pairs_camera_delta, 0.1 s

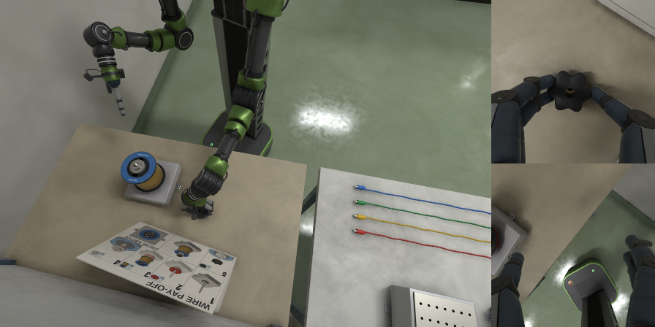R -524 -257 955, -21 61 76, -52 -73 44, 126, tips 0 -75 146, 12 74 147, -12 74 147. L -187 197 951, 2 60 80, -100 5 -1, 42, tips 0 29 145, 12 -30 146, -12 -31 147. Base. Camera 1836, -1 -39 -92

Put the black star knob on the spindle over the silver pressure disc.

R: position x=+0 y=+0 z=+0 thumb thumb_x=+0 thumb_y=+0 thumb_z=+0 index index_x=+0 index_y=+0 index_z=+0 middle middle_x=+0 middle_y=+0 middle_z=+0 | L: position x=-1 y=-4 z=-8 grip=-15 thumb thumb_x=+0 thumb_y=-14 thumb_z=-4 index index_x=+0 index_y=+13 index_z=-3 middle middle_x=+0 middle_y=+14 middle_z=-3 | base forward=+0 left=+0 turn_left=+0.0
